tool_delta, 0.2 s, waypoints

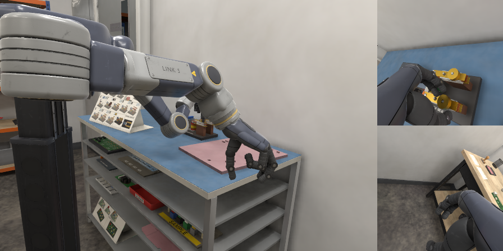R 144 254 553, 0 100 0, 100 0 -3, 49, tips 15 14 125, 24 79 126, 6 78 125, -10 40 66, -21 40 60. L 92 314 1380, 0 100 2, -8 2 -100, 34, tips 15 -22 124, 24 -71 125, 6 -71 125, -10 -39 65, -21 -40 58. Base. Camera 428, 1 25 97, 100 -4 0

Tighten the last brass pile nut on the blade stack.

R501499499500500500501t500500500m500499500r500500500l499500499 L500500500500499500490t500495500i500505500m500505500r500499501l500500501 B500500500
